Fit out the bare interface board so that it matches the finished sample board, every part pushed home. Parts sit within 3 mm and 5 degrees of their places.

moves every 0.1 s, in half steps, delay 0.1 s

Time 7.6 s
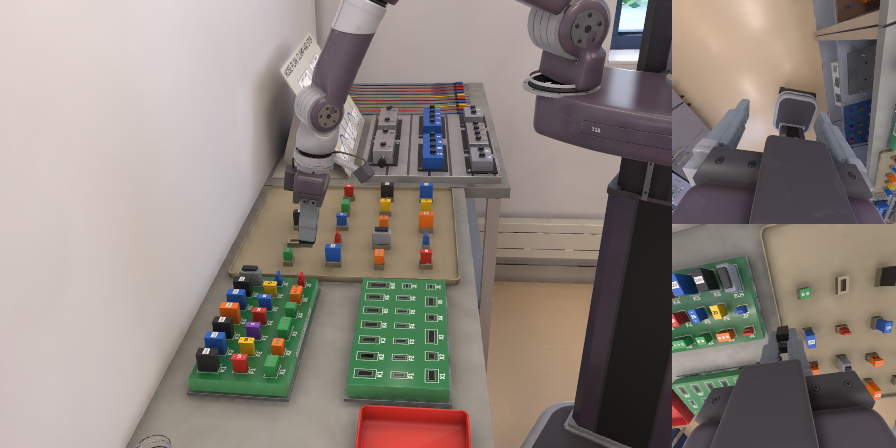C528 R482639501486599503513499599015e528524512 L604616383500600500419500559094e634511425

R532500396
R530502395
R531502393
R532500394
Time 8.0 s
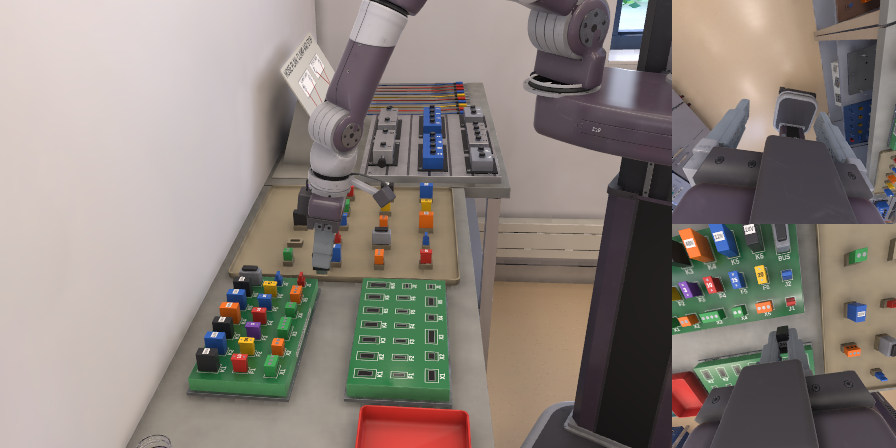C528 R489639478486599503513499599015e533526498 L604616383500600500419500559094e634511425

R532498396
R529494397
R531496398
R530498399
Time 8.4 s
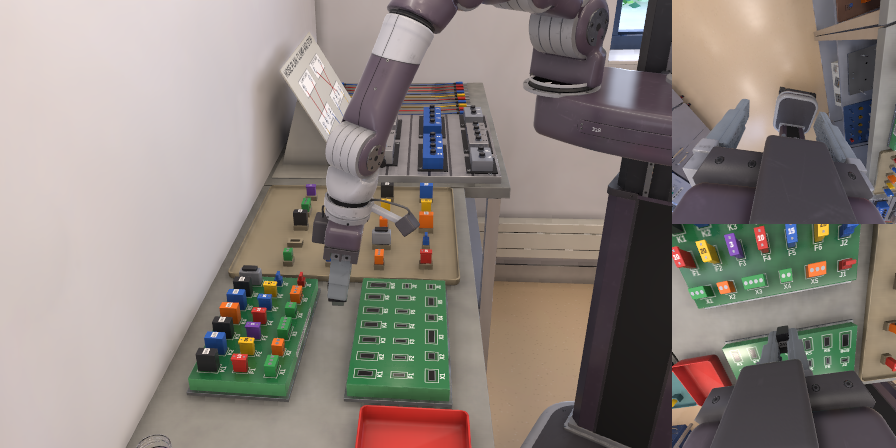C528 R496639456486599503513499599015e539531485 L605616383500600500419500559094e634511425

R530504404
R526512413
R520520432
R513528457
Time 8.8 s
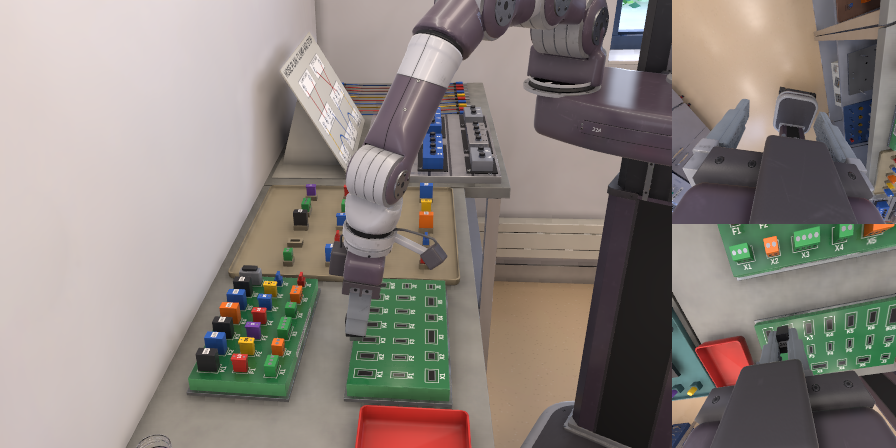C528 R502640435486599503512499599015e545540475 L605616383500600500419500559094e634511426

R507526479
R503516493
R503508499
hold
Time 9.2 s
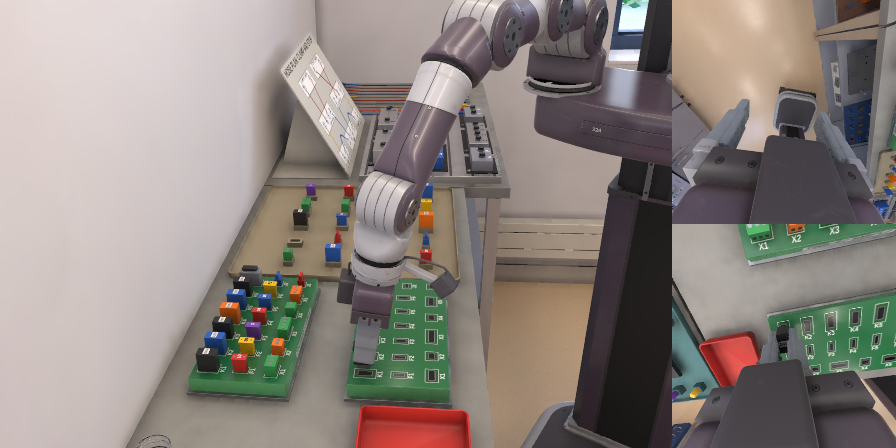C528 R504646428486599502512500599015e546548471 L605616383500600500419500559094e634511426

hold
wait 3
R500498504
hold
hold
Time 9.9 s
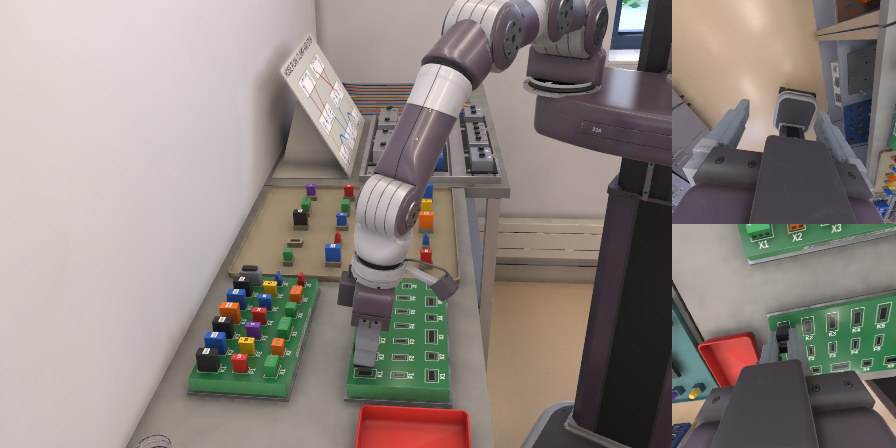C528 R504646429486599502512500599015e546548472 L605616383500600500419500559094e634511426

hold
R504502502
R505506502
R504512502
R502518501
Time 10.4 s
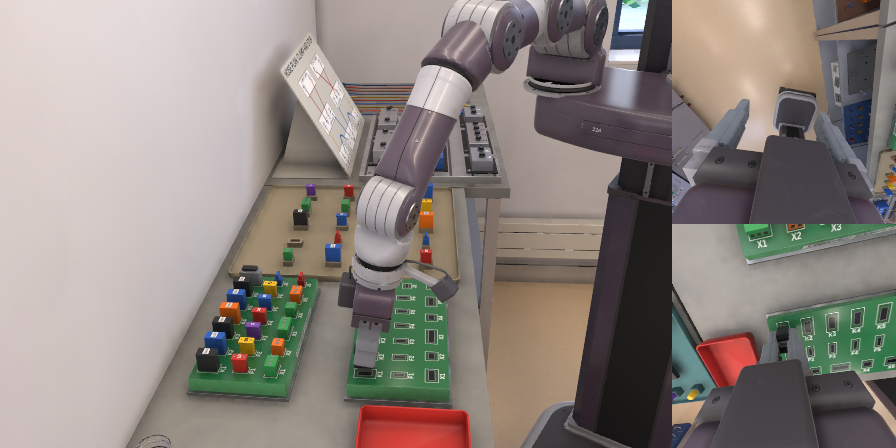C528 R504647429486599502512500599015e546548471 L605616383500600500419500559094e634511426

R501522503
R503524503
R503520503
hold
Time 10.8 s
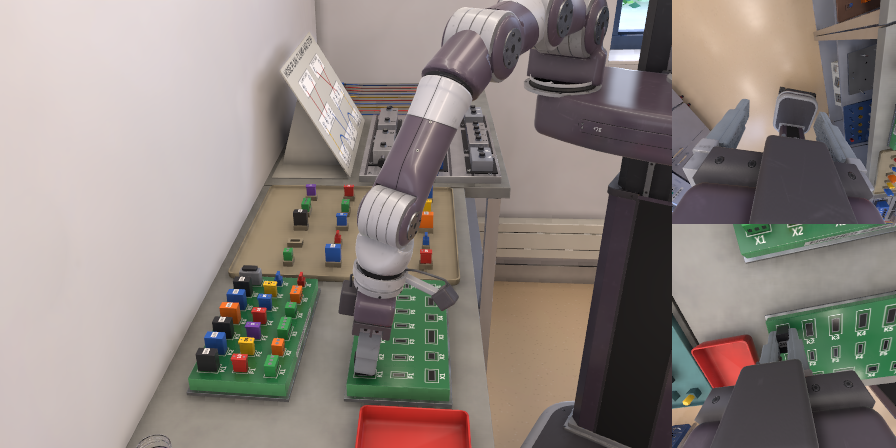C528 R504651429486599502512500599015e546552471 L605615384500600500419500559094e634511425

R503506503
R503500503
R503498503
hold
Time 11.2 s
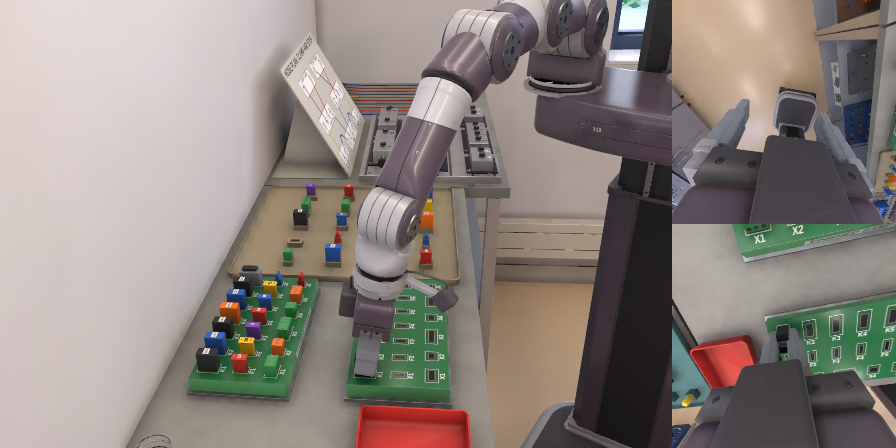C528 R504651429486599502512500599015e546551471 L604616383500600500419500559094e634511425

hold
hold
R503498503500500500515
hold
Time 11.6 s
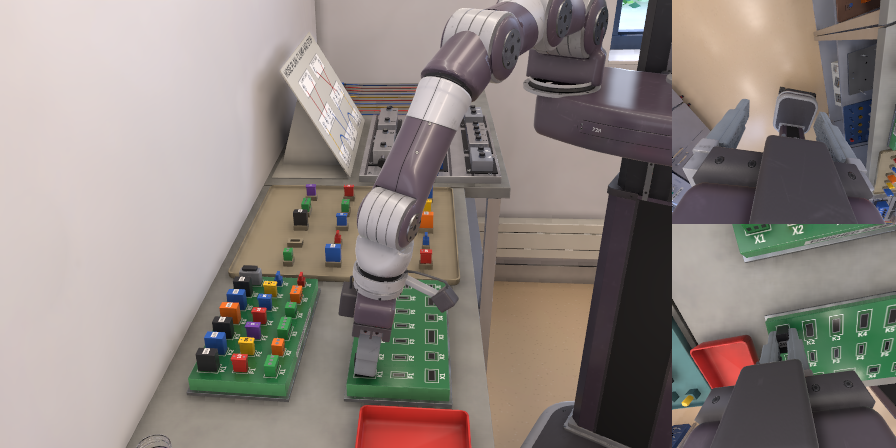C528 R504651429486599502512500599029e546551471 L605616383500600500419500559094e634511426

hold
hold
R500494500
R502470501
R502448505
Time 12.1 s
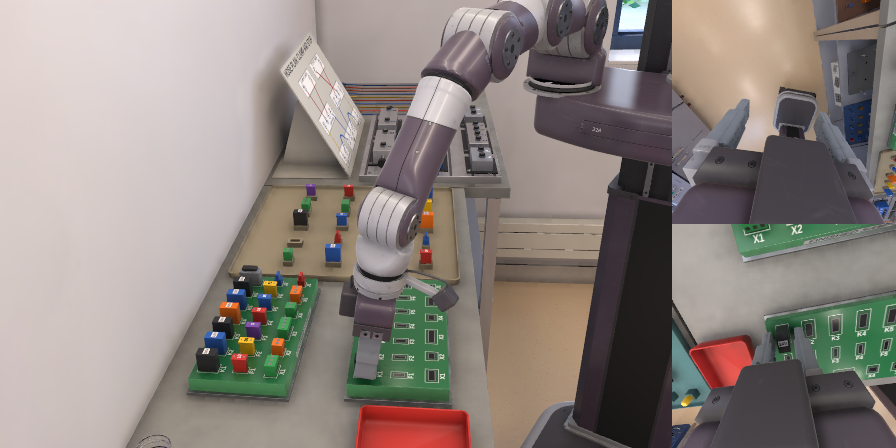C528 R504650429486599502512500599030e546551471 L605616383500600500419500559094e634511426

R499448537
R492464571501500498500
R489482594500500496500 L501498503
R487494606501500494500
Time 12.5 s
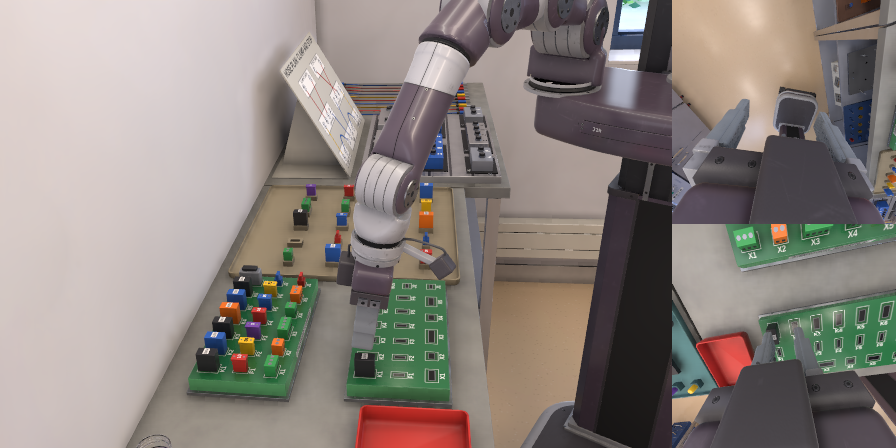C528 R503641436486599501512500599030e545538475 L605616383500600500419500559094e634511426

R488498609501500494500
R488498609501500494500
R489496607501500494500
R490498610501500494500
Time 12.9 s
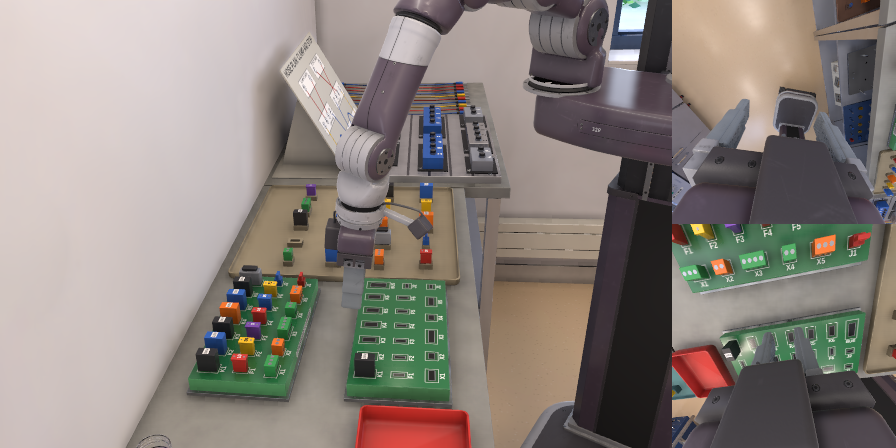C528 R499641462491600501512500599030e538528490 L605616383500600500419500559094e634511425

R491498608501500494500
R490500610501500494500
R489498607501500494500
R490500605501500494500
